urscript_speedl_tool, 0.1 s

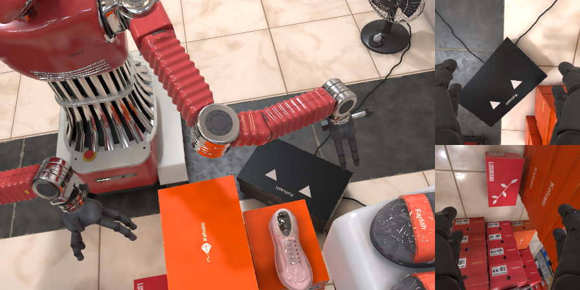R -389 1021 372, 26 92 -30, 95 -19 26, 126, tips 18 -74 147, 18 74 147, -18 74 147, -18 -74 147. L 260 1077 669, 21 98 6, 14 3 -99, 126, tips 18 74 147, 18 -73 147, -18 -74 147, -18 74 147. Camera 1432, -8 84 53, 100 10 0

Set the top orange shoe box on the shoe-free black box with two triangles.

speedl(in_tool([0.005, 0.006, 0.032, -0.21, -0.33, -0.06]), a=5) # right
rq_move(0) # right
set_thumb([0.000, 0.000, 0.000]) # right
set_index([0.000, 0.000, 0.000]) # right
set_middle([0.000, 0.000, 0.000]) # right
set_ring([0.000, 0.000, 0.000]) # right
speedl(in_tool([-0.153, 0.113, -0.201, -0.06, -0.36, -0.03]), a=5) # left
rq_move(0) # left
set_thumb([0.000, 0.000, 0.000]) # left
set_index([0.000, 0.000, 0.000]) # left
set_middle([0.000, 0.000, 0.000]) # left
set_ring([0.000, 0.000, 0.000]) # left
